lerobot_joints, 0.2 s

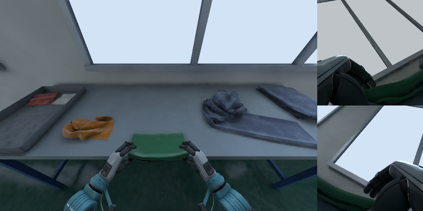R joints -16 26 -19 123 4 9 17, 413 -110 37, 71 50 -49, 49 16 86, 42, tips 18 12 125, 21 67 126, 4 69 125. L joints -16 29 -20 123 20 11 3, 411 117 36, 71 -50 -49, -49 16 -86, 38, tips 18 -17 125, 21 -69 126, 4 -70 125. Torso joints 237. Base. Head 0 40. Camera 180 0 501, 77 0 -64, 0 -100 0
{"right_j1.pos": -16.1, "right_j2.pos": 25.9, "right_j3.pos": -18.6, "right_j4.pos": 123.0, "right_j5.pos": 4.1, "right_j6.pos": 8.6, "right_j7.pos": 16.8, "right_grip.pos": 43, "right_thumb_x.pos": 17.8, "right_thumb_y.pos": 11.8, "right_thumb_z.pos": 125.2, "right_index_x.pos": 20.9, "right_index_y.pos": 67.3, "right_index_z.pos": 126.0, "right_middle_x.pos": 4.1, "right_middle_y.pos": 69.5, "right_middle_z.pos": 125.5, "left_j1.pos": -16.1, "left_j2.pos": 29.3, "left_j3.pos": -19.6, "left_j4.pos": 122.9, "left_j5.pos": 19.7, "left_j6.pos": 10.5, "left_j7.pos": 3.2, "left_grip.pos": 40, "left_thumb_x.pos": 17.6, "left_thumb_y.pos": -16.5, "left_thumb_z.pos": 125.3, "left_index_x.pos": 21.1, "left_index_y.pos": -69.3, "left_index_z.pos": 125.5, "left_middle_x.pos": 4.3, "left_middle_y.pos": -70.3, "left_middle_z.pos": 125.5, "t1.pos": 237.2, "forward.pos": 0.0, "left.pos": 0.0, "turn_left.pos": 0.0, "pan.pos": 0.0, "tilt.pos": 40.0}

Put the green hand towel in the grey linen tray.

{"right_j1.pos": -14.9, "right_j2.pos": 25.6, "right_j3.pos": -19.0, "right_j4.pos": 120.9, "right_j5.pos": 4.0, "right_j6.pos": 10.2, "right_j7.pos": 16.7, "right_grip.pos": 23, "right_thumb_x.pos": 14.8, "right_thumb_y.pos": 25.8, "right_thumb_z.pos": 124.2, "right_index_x.pos": 20.9, "right_index_y.pos": 60.3, "right_index_z.pos": 125.0, "right_middle_x.pos": 4.1, "right_middle_y.pos": 64.5, "right_middle_z.pos": 125.5, "left_j1.pos": -15.0, "left_j2.pos": 29.3, "left_j3.pos": -20.3, "left_j4.pos": 121.0, "left_j5.pos": 19.5, "left_j6.pos": 12.1, "left_j7.pos": 3.3, "left_grip.pos": 18, "left_thumb_x.pos": 14.6, "left_thumb_y.pos": -31.6, "left_thumb_z.pos": 124.3, "left_index_x.pos": 21.1, "left_index_y.pos": -63.2, "left_index_z.pos": 125.5, "left_middle_x.pos": 4.3, "left_middle_y.pos": -60.3, "left_middle_z.pos": 125.5, "t1.pos": 237.0, "forward.pos": 0.0, "left.pos": 0.0, "turn_left.pos": 0.0, "pan.pos": 0.0, "tilt.pos": 40.0}
